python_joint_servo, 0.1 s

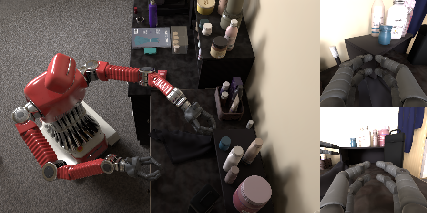R joints 105 12 -53 69 -158 21 -54, 915 39 92, 83 54 14, 54 -84 0, 13, tips 18 -15 147, 18 15 147, -18 15 147, -18 -14 146. L joints 125 34 -63 56 -132 44 -65, 968 343 145, 98 0 -21, 0 -100 -1, 5, tips 18 10 146, 18 -11 147, -18 -10 146, -18 10 146. Torso joints 47. Camera 1248 -284 1300, -39 40 -83, 72 70 0
right.servo_j([1.834, 0.203, -0.923, 1.210, -2.755, 0.372, -0.944])
right.gripper.move(0.013)
right.move_thumb(0.018, -0.015, 0.147)
right.move_index(0.018, 0.015, 0.147)
right.move_middle(-0.018, 0.015, 0.147)
right.move_ring(-0.018, -0.014, 0.146)
left.servo_j([2.190, 0.590, -1.100, 0.981, -2.311, 0.776, -1.127])
left.gripper.move(0.005)
left.move_thumb(0.018, 0.010, 0.146)
left.move_index(0.018, -0.011, 0.147)
left.move_middle(-0.018, -0.010, 0.146)
left.move_ring(-0.018, 0.010, 0.146)
torso.move(0.047)

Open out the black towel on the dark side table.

right.servo_j([1.856, 0.183, -0.940, 1.203, -2.737, 0.430, -0.943])
right.gripper.move(0.017)
right.move_thumb(0.018, -0.018, 0.147)
right.move_index(0.018, 0.018, 0.147)
right.move_middle(-0.018, 0.018, 0.147)
right.move_ring(-0.018, -0.018, 0.146)
left.servo_j([2.189, 0.591, -1.100, 0.980, -2.310, 0.775, -1.128])
left.move_index(0.018, -0.010, 0.146)
left.move_ring(-0.018, 0.011, 0.146)
